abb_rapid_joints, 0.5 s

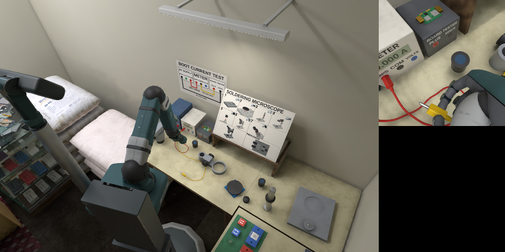R joints 0 55 115 -12 98, 566 32 902, 38 60 -71, 12 -79 -60, 1, tips 18 34 107, 21 56 108, 7 45 63. Torso joints 809. Base. Camera -416 -466 2156, 64 26 -72, 28 -95 -9
MoveAbsJ [0.0,55.3,114.6,-12.1,98.3], vmax, fine, tool0;
g_MoveTo 1.2;
Set_thumb [18.4,34.2,106.6];
Set_index [21.0,55.9,108.2];
Set_middle [6.7,44.9,62.7];
Set_torso [808.8];
Set_base [0.0,0.0,0.0];

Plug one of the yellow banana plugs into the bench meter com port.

MoveAbsJ [-0.8,59.4,105.0,-3.1,114.6], vmax, fine, tool0;
g_MoveTo 0.0;
Set_thumb [21.5,48.3,99.5];
Set_index [22.0,42.0,99.2];
Set_middle [6.7,44.9,62.8];
Set_base [0.1,0.0,0.0];
